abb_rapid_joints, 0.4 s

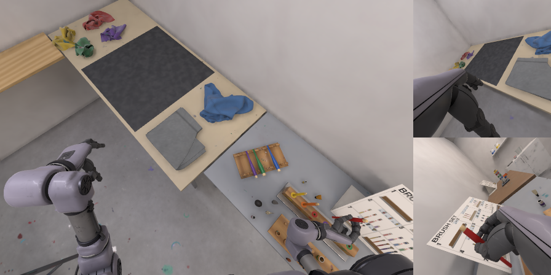R joints -47 14 91 -61 -95 -134, 34 -551 957, 40 -91 -11, -92 -40 -6, 9, tips 15 35 124, 22 60 125, 5 59 124, -11 38 58, -28 40 50. L joints 7 16 135 14 -103 12, 440 311 1122, 0 0 -100, -100 0 0, 96, tips 15 12 123, 26 -105 124, 5 -106 125, -16 -106 122, -40 -102 103. Torso joints 597. Base. Head -14 68. Camera 216 -13 1685, 37 -9 -93, -23 -97 0
T_ROB_R: MoveAbsJ [-47.3,14.5,91.3,-60.9,-94.5,-133.5], vmax, fine, tool0;
T_ROB_R: g_MoveTo 8.8;
T_ROB_R: Set_thumb [15.4,35.3,123.6];
T_ROB_R: Set_index [21.6,59.6,124.9];
T_ROB_R: Set_middle [5.0,58.6,124.2];
T_ROB_R: Set_ring [-11.3,38.1,58.1];
T_ROB_R: Set_little [-27.7,40.1,50.5];
T_ROB_L: MoveAbsJ [6.6,16.4,134.8,14.4,-102.9,11.8], vmax, fine, tool0;
T_ROB_L: g_MoveTo 96.0;
T_ROB_L: Set_thumb [15.0,12.0,123.1];
T_ROB_L: Set_index [25.9,-105.4,124.4];
T_ROB_L: Set_middle [5.0,-106.2,125.3];
T_ROB_L: Set_ring [-16.1,-106.3,121.7];
T_ROB_L: Set_little [-39.7,-102.0,103.2];
Set_torso [596.6];
Set_base [0.0,0.0,0.0];
Set_head [-13.5,67.7];

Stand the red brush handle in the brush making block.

T_ROB_R: MoveAbsJ [-43.9,6.0,85.3,-78.1,-93.9,-134.0], vmax, fine, tool0;
T_ROB_R: g_MoveTo 0.0;
T_ROB_R: Set_thumb [18.4,57.4,114.6];
T_ROB_R: Set_index [20.6,46.6,119.9];
T_ROB_R: Set_middle [5.0,49.1,119.7];
T_ROB_R: Set_ring [-11.7,38.0,58.1];
T_ROB_R: Set_little [-27.3,39.3,51.2];
T_ROB_L: MoveAbsJ [6.6,16.3,134.8,14.4,-102.9,11.7], vmax, fine, tool0;
